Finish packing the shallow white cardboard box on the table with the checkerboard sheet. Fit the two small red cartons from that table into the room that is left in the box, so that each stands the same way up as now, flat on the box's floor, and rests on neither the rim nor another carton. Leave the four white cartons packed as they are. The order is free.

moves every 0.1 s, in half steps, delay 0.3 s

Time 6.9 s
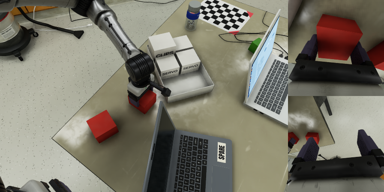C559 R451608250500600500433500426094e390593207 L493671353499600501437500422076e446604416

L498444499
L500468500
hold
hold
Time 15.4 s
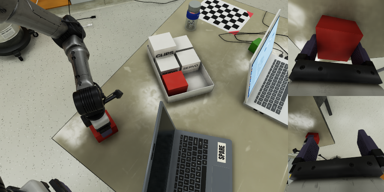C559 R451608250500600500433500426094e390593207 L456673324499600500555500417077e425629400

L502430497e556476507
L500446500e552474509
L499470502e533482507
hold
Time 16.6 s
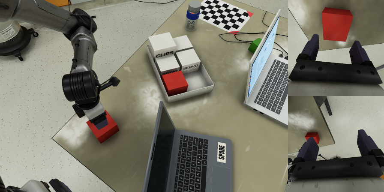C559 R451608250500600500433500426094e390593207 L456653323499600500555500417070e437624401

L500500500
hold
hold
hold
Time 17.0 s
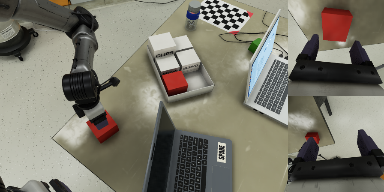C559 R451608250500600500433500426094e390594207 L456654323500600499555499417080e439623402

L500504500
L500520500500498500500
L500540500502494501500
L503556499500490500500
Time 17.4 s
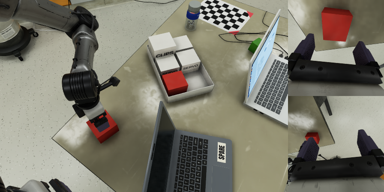C559 R451608250500600500433500426094e390593207 L456653323500600499555499417094e439623402

L503562499500488500500
L502558501
L500548500500496500500
L500540500
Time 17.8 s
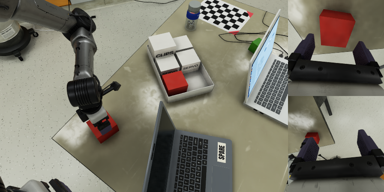C559 R451608250500600500433500426094e390593207 L456662323499600499559500419094e436624402

L499532502
L499518502
hold
hold
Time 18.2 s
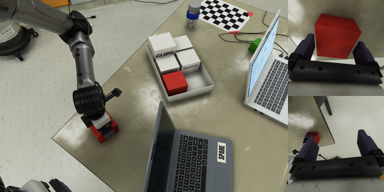C559 R451608250500600500433500426094e390593207 L456672323499600499562500421094e432626401

L500500500500500500474
L500500500
hold
hold
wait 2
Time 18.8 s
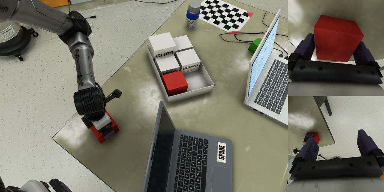C559 R451608250500600500433500426094e390593207 L456673323499600499562500421094e431626401

hold
hold
L500496500
L500476500
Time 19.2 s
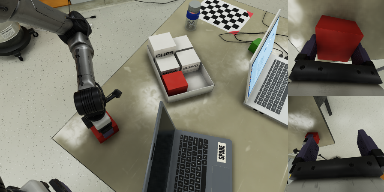C559 R451608250500600500433500426094e390593207 L456673323499600499562500421077e431626401

L500452500
L500432500e521488503
L501426498e525488500
L503432499e526490499
L500448500e530486501
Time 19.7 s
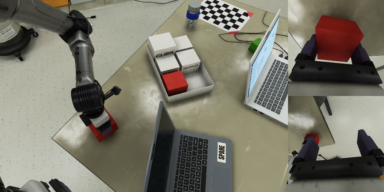C559 R451608250500600500433500426094e390593207 L456667323499600499562500421077e432626402

L499472502e523488504
hold
hold
hold
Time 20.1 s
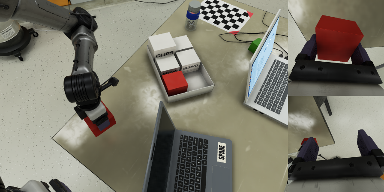C559 R451608250500600500433500426094e390593207 L456654323500600499562500421077e438623402

L501498498
L505498503
L524500514500502500500e531466522
L549500530500506500500e547442538
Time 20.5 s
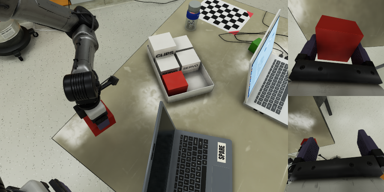C559 R451608250500600500433500426094e390593207 L456654323499600499562500421077e439622402

L578496544500510500500e547434543
L594494553500510500500e536436541
L597496560500512500500
L600496563500512500500
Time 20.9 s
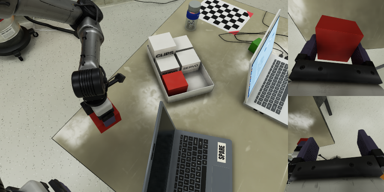C559 R451608250500600500433500426094e390593207 L463654327499600499559500420077e444616406

L599496561500512500500
L599498556501512498500
L598500554501512498500
L601500553500512500500
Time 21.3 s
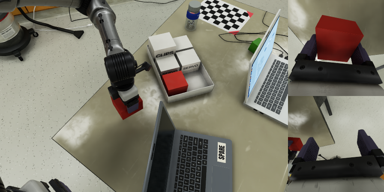C559 R451608250500600500433500426094e390593207 L483653340499600499552500415077e450603414

L603500554500512500500
L604500552501510498500
L599500552501510498500
L598500551501512498500
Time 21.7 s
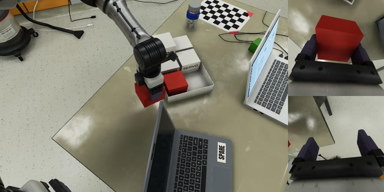C559 R451608250500600500433500426094e390593207 L504653351498600499545500410077e455595416

L599498552501512498500
L600498555500512500500
L601500557500512500500
L595502556501512498500
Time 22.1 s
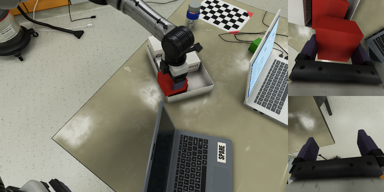C559 R451608250500600500433500426094e390593207 L524653362499600500537500407077e462592413

L577502546501510498500
L557500533501506498500
L530502517
hold
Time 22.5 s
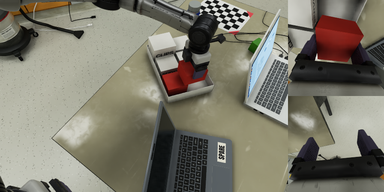C559 R451608250500600500433500426094e390593207 L544653374499600499529500404077e469592405

L499502497
L499500497
hold
L500502500
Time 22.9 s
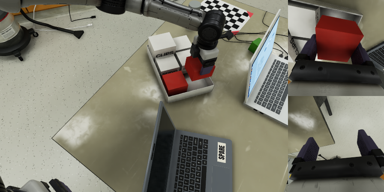C559 R451608250500600500433500426094e390593207 L550653377500600500528500404077e473593400

L498520499501502503500
L495542497
L496554495
L498554496
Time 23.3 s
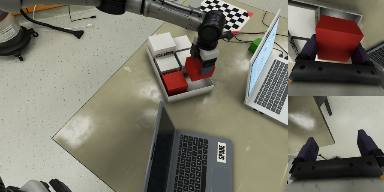C559 R451608250500600500433500426094e390593207 L550654377499600500528500404077e473593400

L499552497
L502548501
L502540501
L500530500
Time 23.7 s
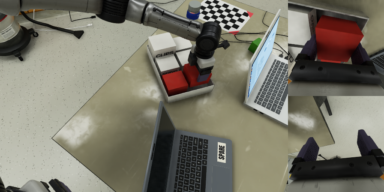C559 R451608250500600500433500426094e390593207 L549665376498600500527500404077e473598396

L500518500
L501508503500500500514
L499506502500500500510
L499506502
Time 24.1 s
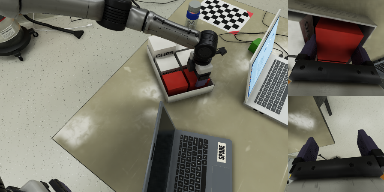C559 R451608250500600500433500426094e390593207 L549672376498600500527500404077e473601392

hold
hold
hold
hold
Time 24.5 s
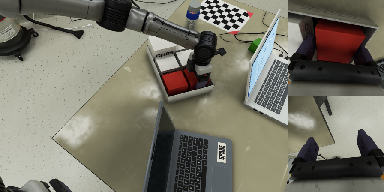C559 R451608250500600500433500426094e390593207 L549673376499600500527500404091e473602391

hold
L500476500
L500450500500500500505
L503424502
L502414501
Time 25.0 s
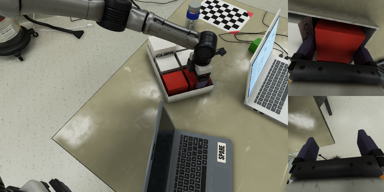C559 R451608250500600500433500426094e390593207 L549673376499600500527500404087e473602391

L500402500
L497402501500500500505
L499418502
L500440500
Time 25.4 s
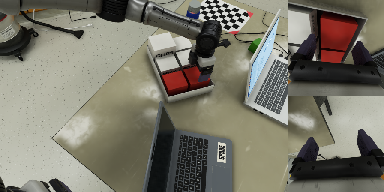C559 R451608250500600500433500426094e390593207 L550660376499600500527500404089e473596398

L500470500
hold
hold
hold
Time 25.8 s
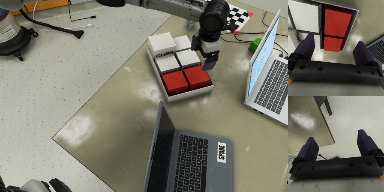C559 R451608251500600500433500426094e390593207 L549643376499600500527500404094e473588404

hold
hold
hold
hold
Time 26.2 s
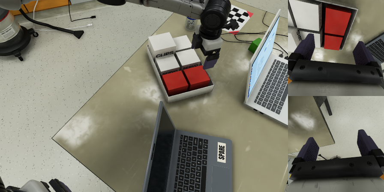C559 R451608250500600500433500426094e390593207 L549641376499600500527500404094e473588404

hold
hold
hold
hold
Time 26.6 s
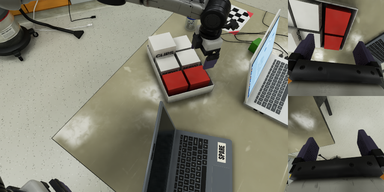C559 R451608250500600500433500426094e390593207 L549641376499600500527500404094e473588404

done
